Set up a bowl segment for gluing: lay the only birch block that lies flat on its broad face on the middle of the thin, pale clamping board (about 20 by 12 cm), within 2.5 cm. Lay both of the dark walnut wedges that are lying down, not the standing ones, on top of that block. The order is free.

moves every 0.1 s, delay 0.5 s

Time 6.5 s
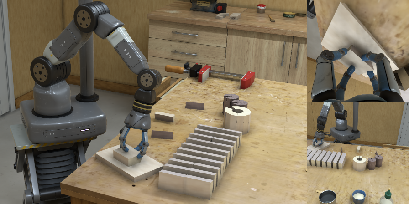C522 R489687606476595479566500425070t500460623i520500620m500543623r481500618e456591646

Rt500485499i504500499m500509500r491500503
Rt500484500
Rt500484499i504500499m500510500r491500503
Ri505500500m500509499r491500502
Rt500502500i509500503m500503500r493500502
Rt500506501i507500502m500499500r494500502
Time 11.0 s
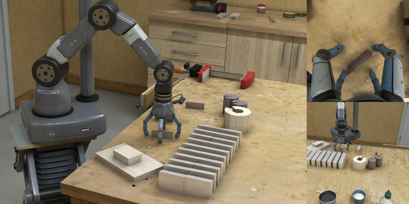C522 R514695655500600500489500401090t500448623i552500623m500552623r448500623e463592663

Ri492500500r508500500
Ri492500500r508500500
Ri492500499r508500499
Ri492500499
hold
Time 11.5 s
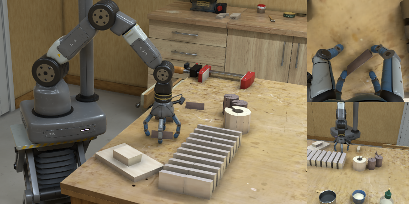C522 R514695655500600500489500401090t500448623i546500623m500552623r454500623e463592663

hold
R499489500
R500477499
R499464499500501500500
R496457497500502500500
R491458487500507500500
R487464474500512500500
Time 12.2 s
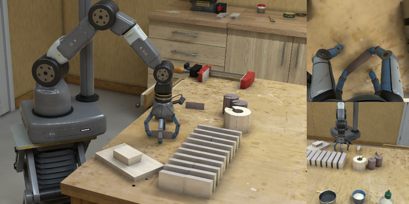C522 R514694655500600500489500401090t500448623i542500623m500552623r458500623e463592663

R483477463500516500500
R480491456499518500500
R477498454499518501500
R476499455500519501500
